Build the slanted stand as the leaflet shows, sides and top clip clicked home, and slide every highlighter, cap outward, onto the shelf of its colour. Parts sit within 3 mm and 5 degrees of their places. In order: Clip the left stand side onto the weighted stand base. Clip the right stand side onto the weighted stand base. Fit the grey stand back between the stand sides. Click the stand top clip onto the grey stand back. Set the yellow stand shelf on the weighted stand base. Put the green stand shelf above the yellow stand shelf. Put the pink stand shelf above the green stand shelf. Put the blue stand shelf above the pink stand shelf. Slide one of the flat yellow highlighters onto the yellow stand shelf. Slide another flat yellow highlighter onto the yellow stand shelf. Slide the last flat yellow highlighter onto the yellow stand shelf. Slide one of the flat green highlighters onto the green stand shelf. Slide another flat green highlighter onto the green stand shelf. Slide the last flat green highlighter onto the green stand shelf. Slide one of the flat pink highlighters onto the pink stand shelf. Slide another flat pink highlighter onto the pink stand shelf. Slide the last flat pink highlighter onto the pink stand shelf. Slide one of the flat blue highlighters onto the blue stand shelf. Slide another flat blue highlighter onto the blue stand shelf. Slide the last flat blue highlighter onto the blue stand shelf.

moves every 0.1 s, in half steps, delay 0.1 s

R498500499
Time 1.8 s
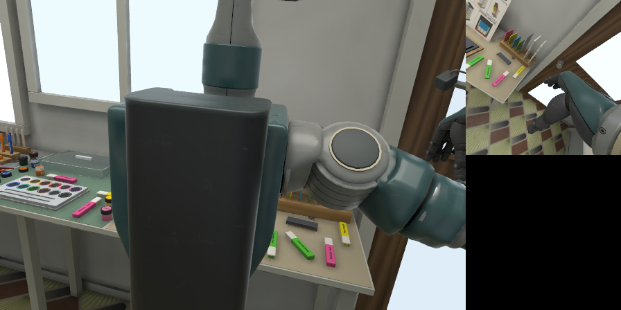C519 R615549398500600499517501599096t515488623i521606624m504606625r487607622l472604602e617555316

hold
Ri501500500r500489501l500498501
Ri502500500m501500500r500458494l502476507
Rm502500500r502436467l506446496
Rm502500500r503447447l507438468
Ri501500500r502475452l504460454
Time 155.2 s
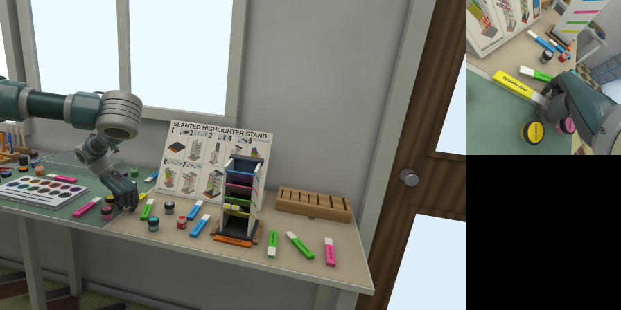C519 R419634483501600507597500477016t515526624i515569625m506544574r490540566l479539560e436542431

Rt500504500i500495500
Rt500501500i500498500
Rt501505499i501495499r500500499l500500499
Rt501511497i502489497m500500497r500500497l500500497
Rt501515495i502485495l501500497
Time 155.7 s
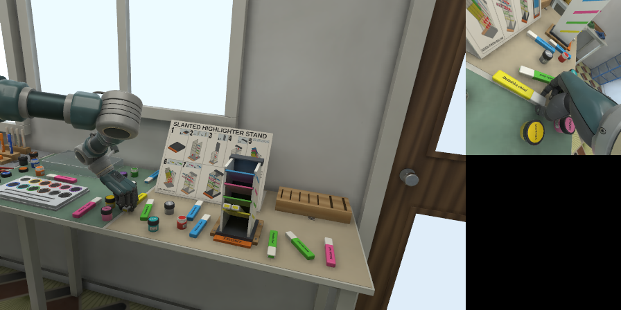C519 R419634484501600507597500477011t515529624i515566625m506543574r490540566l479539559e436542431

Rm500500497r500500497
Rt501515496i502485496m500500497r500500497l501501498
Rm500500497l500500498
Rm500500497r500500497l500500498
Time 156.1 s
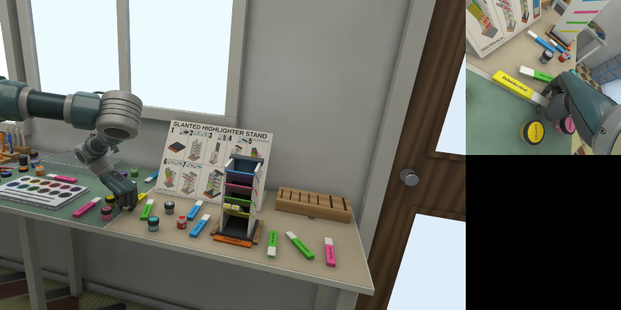C519 R419634484501600507597500477009t515530624i515565625m507544570r490540562l479540556e436542431

Ri502485495m500500497r500500497l500500498
R498496499t502518494i503482494m500500497l500501498
R498490499t502520493i503480493m500500497r500501497l500501498
R498478499m500500497l500501498
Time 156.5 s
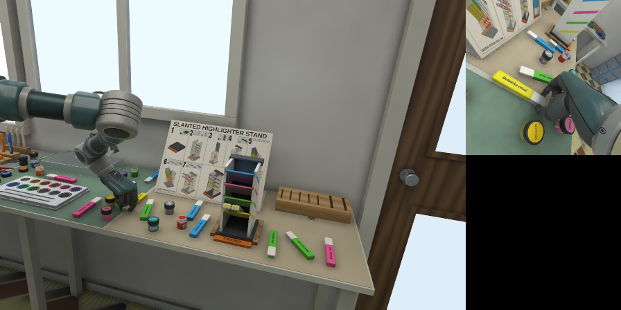C519 R419633484501600507597500477009t515530624i515564625m507544566r490540559l479540553e436541431

R497456497l500501498
R500434496t502520493m500501498r500501499
R510420487
R526420472502498501500
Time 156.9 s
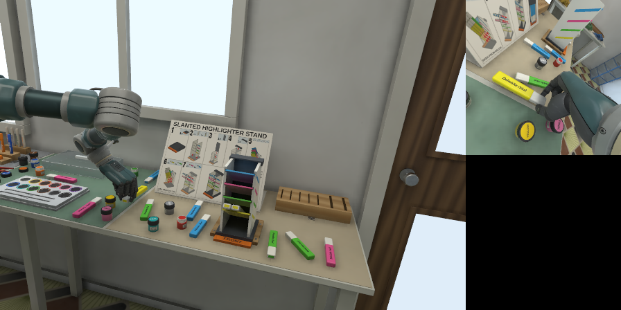C519 R420621483502600507597500477009t515530624i515564625m507545563r490541557l478541551e437538423

R552444442502496501500r499501499
R577472416503496499500
R585488402504496500500
R584494400e452506347
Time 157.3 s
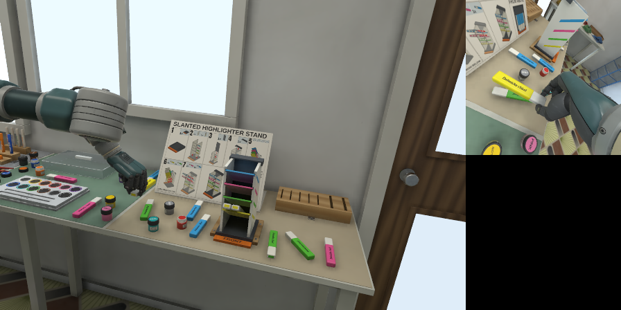C519 R436613467501600509598501480009t515530624i515564625m507545563r490542556l478541551e434536393

R582494401503498499500
R581494403
R582494401501500498500
R585492402e438494413
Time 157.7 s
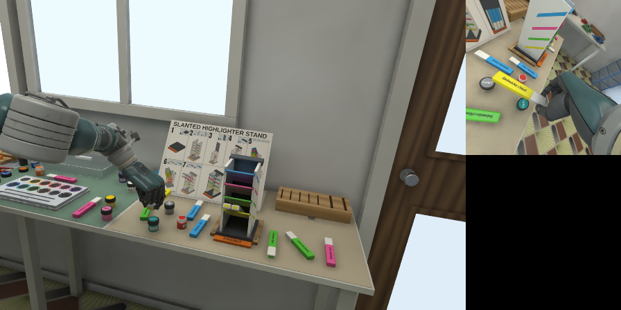C519 R454612446501599510598501481009t515530624i515564625m507545563r490542556l478541551e421536367

R586492405e442498428
R587492408503502499500
R590490411
R595488415501502498500
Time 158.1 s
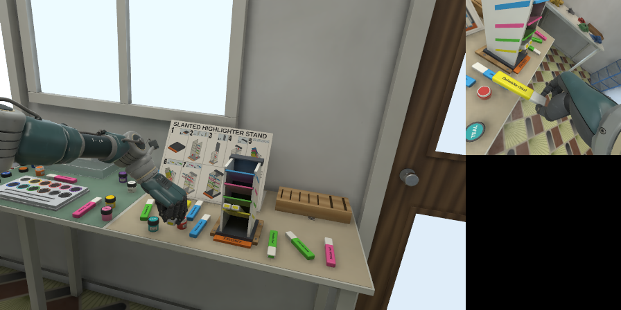C519 R474610426501599511598502481009t515530624i515564625m507545563r490542556l478541551e411535355

R601488427e497496497
R606488440501504498500e514506513
R608488459
R604490479501504498500
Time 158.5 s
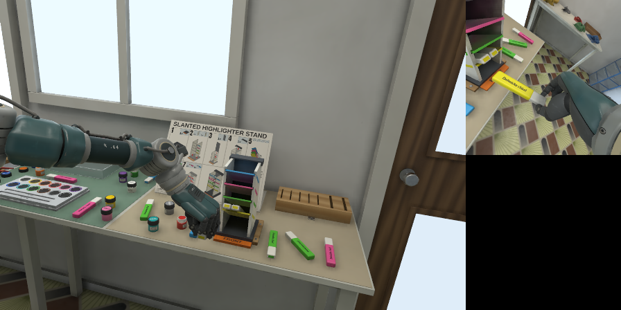C519 R494608413501599512598501479009t515530624i515564625m507545563r490542556l478541551e411534355

R580492497
R556494507
R527496508
R508498506
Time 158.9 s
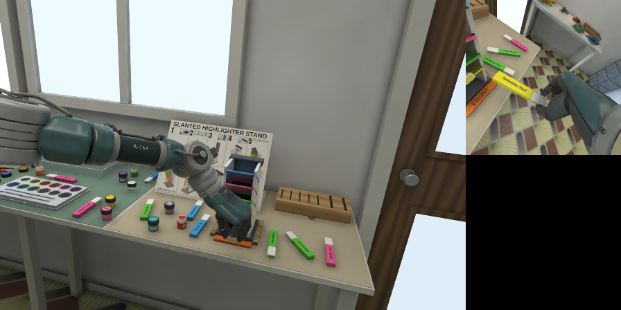C519 R510607412502599512597501478009t515530624i515564625m507545563r490542556l478541551e418534363

hold
hold
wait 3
R498500504
hold
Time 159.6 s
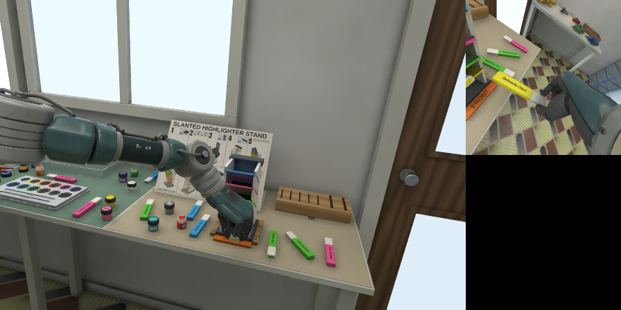C519 R511607412502599512597501477009t515530624i515564625m507545563r490542556l478541551e419535364

hold
hold
R493498515499500497500
R490498526
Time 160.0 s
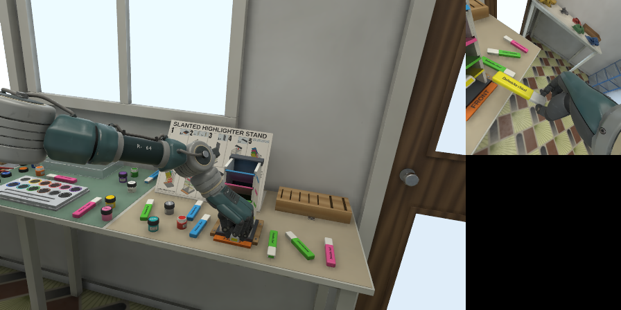C519 R511607413502599512597500477009t515530624i515564625m507545563r490542556l478541551e420535365

R495498531
R499498526498500499500
R500498520
R499498517
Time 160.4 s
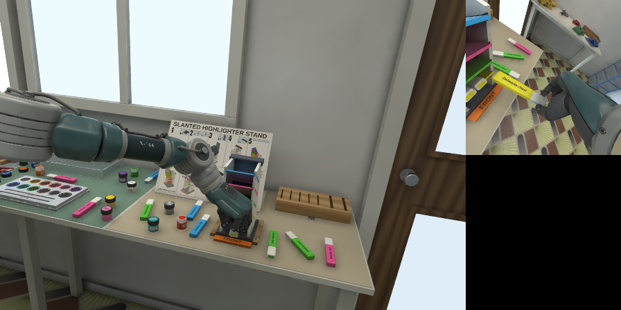C519 R510607419503599511597499477009t515530624i515564625m507545563r490542556l478541551e422534367

R496498514
R493498510
R495498511
R499498513
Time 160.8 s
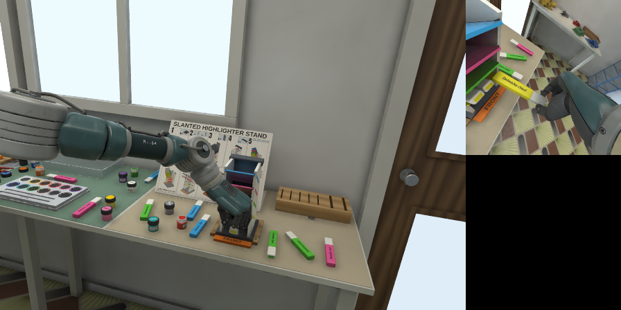C519 R510607421503599511597499477009t515530624i515564625m507545563r490542556l478541551e422534368

R502498516
R501498518
R500498511
hold
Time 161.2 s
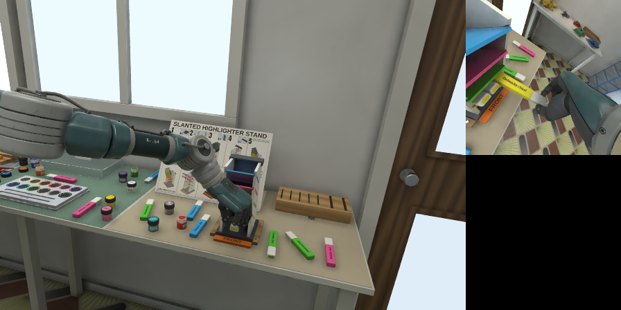C519 R511607425503599511597499478009t515530624i515564625m507545563r490542556l478541551e424534371

hold
hold
R497498501
R497494501
R501474507
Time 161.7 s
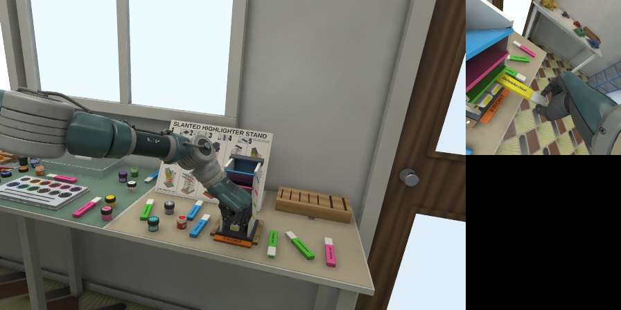C519 R511606425503599511597499477009t515530624i515564625m507545563r490542556l478541551e424534371

R504454515e502504505
R507450529e509506515
R510458542
R511478553
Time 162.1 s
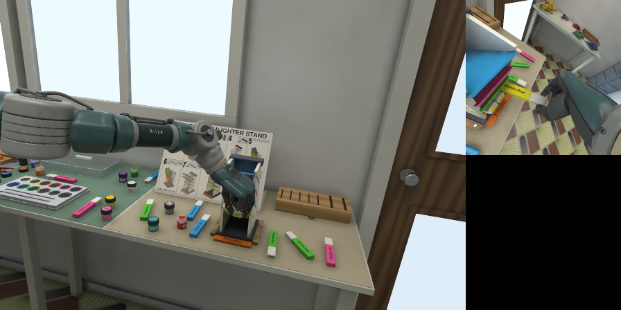C519 R513597430504599511597499478009t515530624i515564625m507545563r490542556l478541551e425535373

R512498556
R510516551
R509528543
R508530536
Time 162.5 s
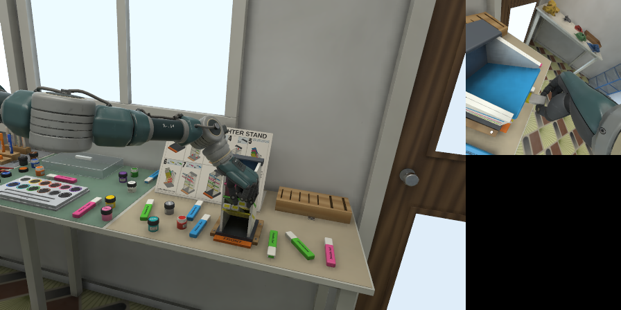C519 R515599440503599510597499478009t515530624i515564625m507545563r490542556l478541551e429535380

R506528531t502515496i503484495
R502516516t501505499i501495499
Rt500499500i500501500
R496498498t500499500i500502500
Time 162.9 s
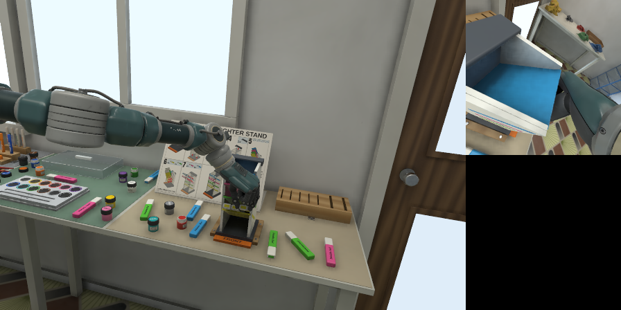C519 R517604445503599510597499477011t515529624i515565626m507545563r490542556l478541551e432535388

Rt500499500i500502500
Rt500498500i500502500
R496498498t500495500i500504500m500500502r500499501l500499501
Rm500499506r500497503l500499504
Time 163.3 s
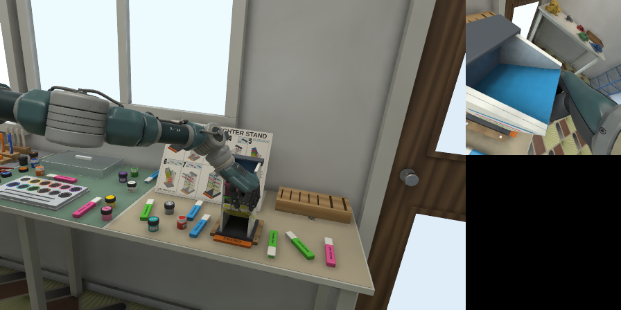C519 R517604445504599511597499478014t515527624i515568626m507545563r490542556l478541551e432535388

Rr500499506l500499503
Rm500500506r500499505l501499506
Rm500500506
Rr500500502l501499504
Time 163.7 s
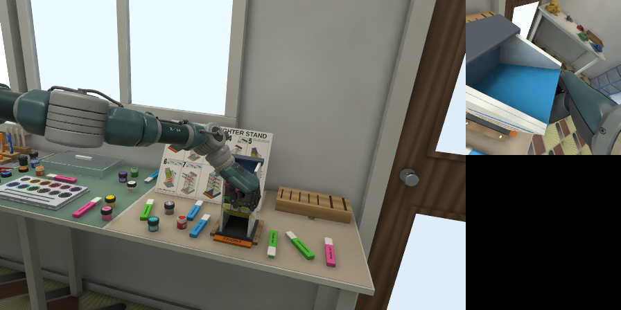C519 R517604445504599511597499478019t515523624i515571626m507544571r490540562l478540557e432535387

Rt500499500m499500502r500500502
Rm499500501r500500502
Rr500500502l500500501
Rm500500501r500500502
hold
R496498498
R497498497
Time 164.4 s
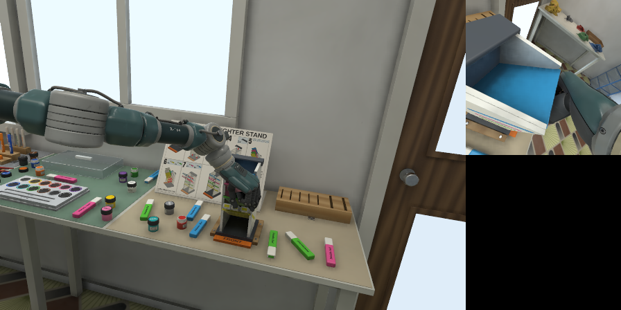C519 R517604445504599511597499478020t515523624i515571626m506544574r490540566l478539560e432535387

hold
R496498498
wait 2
R486482476500498500500t501498500i500501500
R469468456500496500500
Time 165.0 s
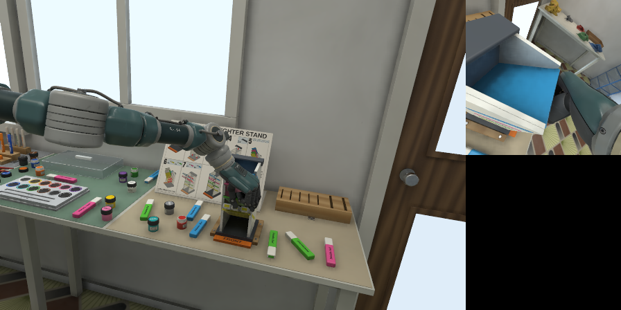C519 R516604445503599511597499478020t515523624i515571626m506544574r490540566l478539560e431535385

R432480461497496497500t500499500e470498434
R396504487492494494500e471498439
R381520517487492494500e480496462
R380528538486490496500e494496489
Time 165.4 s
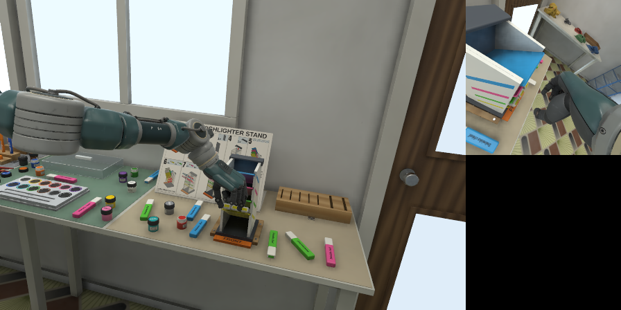C519 R501601438506600507598495482022t515521624i515572626m506544574r490540566l478539560e425534372

R383532555486490498500e510500513
R389532567485490500500e522502538
R395528578484490502500e533504563
R400526587481490503500
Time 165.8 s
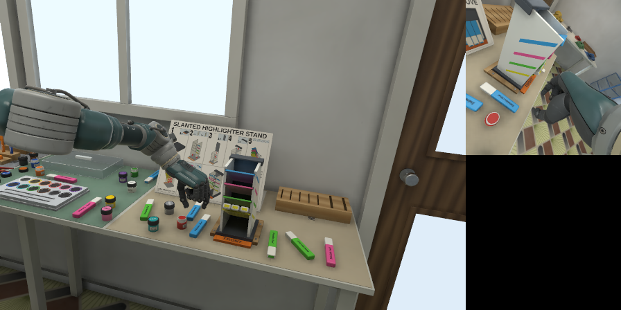C519 R476608450508600497599491490022t515521624i515572626m506544574r490540566l478539560e428534379

R406520594480490504500
R412518599478490505500
R417518603477490507500
R422520605477492507500
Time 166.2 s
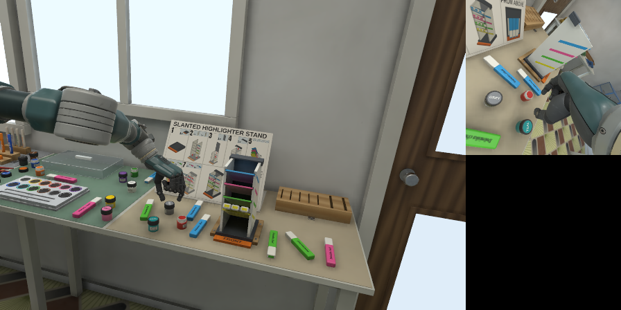C519 R459612467507599485600493497022t515521624i515572626m506544574r490540566l478539560e435536396

R431524601477492507500e505516645
R439528591477492507500e493516633
R457534566482494505500e487514602
R472538538489496504500
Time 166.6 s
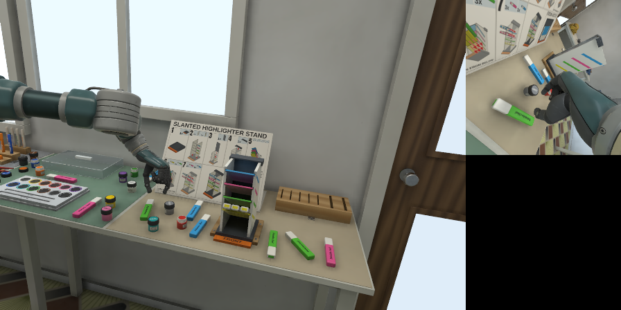C519 R443618490503594466600499505022t515521624i515572626m506544574r490540566l478539560e436540432

R487524514
hold
R499498497500500500500
hold
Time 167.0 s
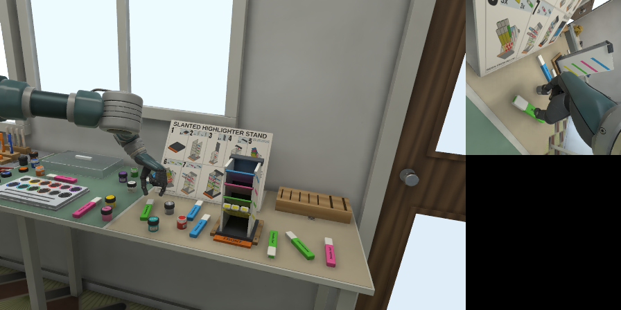C519 R440623493502593463600500506022t515521624i515572626m506544574r490540566l478539560e435541436

hold
hold
hold
R485512513500498500500
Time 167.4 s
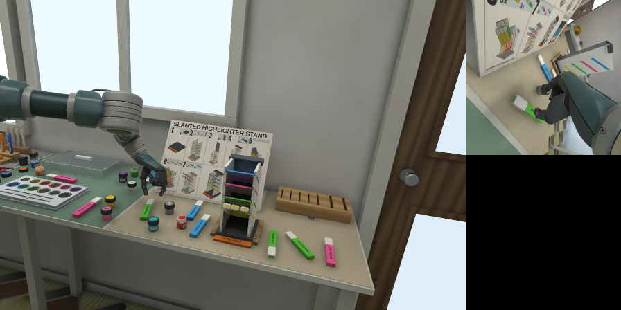C519 R440623493502593463600500506022t515521624i515572626m506544574r490540566l478539560e435541436

R474526530500496500500
R473534532
R482534520
R490534507
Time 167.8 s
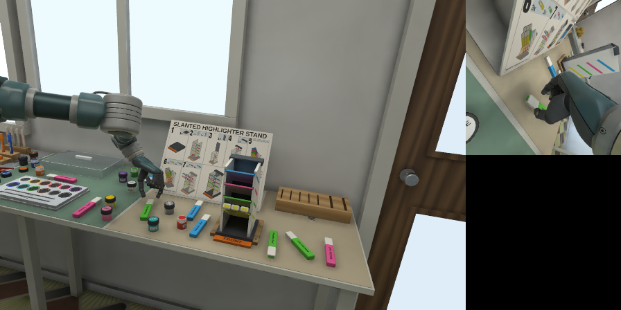C519 R436630499503593462600500508022t515521624i515572626m506544574r490540566l478539560e432545443

R496532500
R496520498
hold
hold
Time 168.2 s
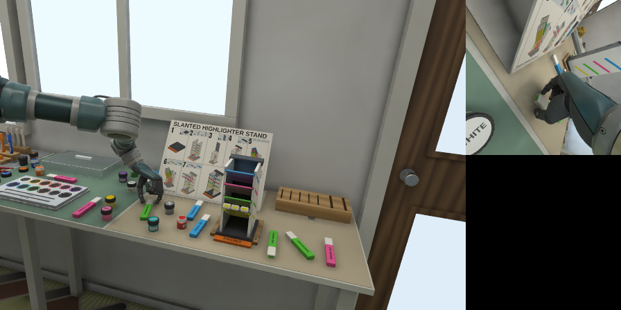C519 R436634499503593463600500508022t515521624i515572626m506544574r490540566l478539560e431547445

Rt500503500i500497500
Rt500505500i500495500
Ri500495500
Rt500504500i500494500
Rt500504500i500494500
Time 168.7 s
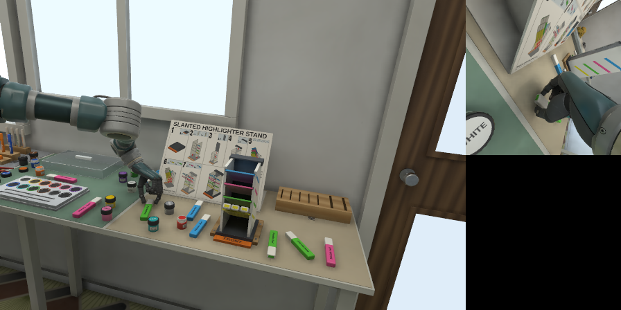C519 R436634499503593463600500508014t515526624i516567626m506544574r490540566l478539560e431547445

Rt500504500i500494500
Rt500499500i500498499
Rt501505499i501493498m500500499r500500499l501500499
Rt501512497i501488496m500500497r500500497l501500497
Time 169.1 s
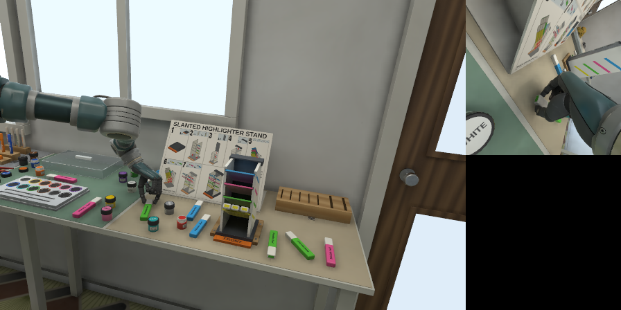C519 R436634499503593463600500508012t515526625i516564625m506544574r490540566l478539559e431547445

Rt501517495i502485495
Rm500500497r500500497
Rt501516495i502485495m500500497r500500497l501500497
Rm500500497
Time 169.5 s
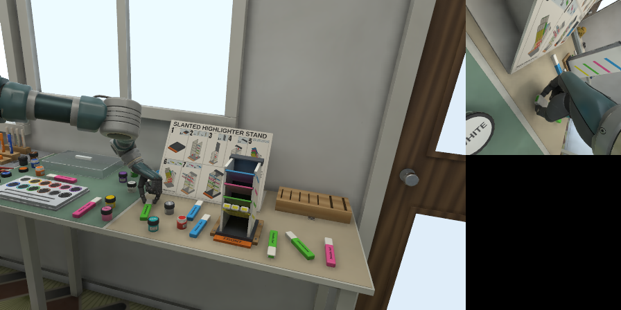C519 R436634499503593463600500508010t515528624i515563625m506544570r490540562l479539556e431547445

Rm500500497r500500497
Rm500500497r500501497l500500498
Rt502518495i503482494m500500497l500500498
R498490499t502520494i504480493m500500497r500501498l500501498
R498476499t502521494m500500497r500501498
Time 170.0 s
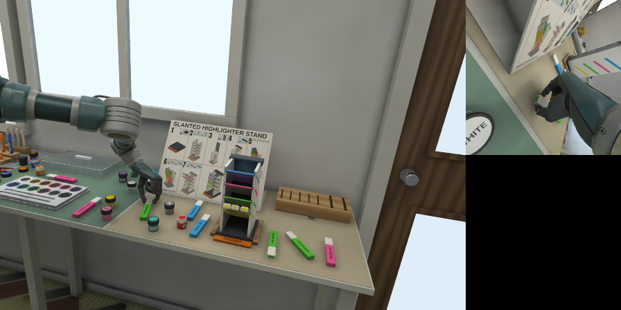C519 R436634499503593463600500508010t515528624i516563625m506544566r490540558l479540553e432547445

R497452497t502521493m500500497l500501499
R495432496m500501498r500501499l500501499e510468483
R492412488500498500500e513464471
R490398474e516464455
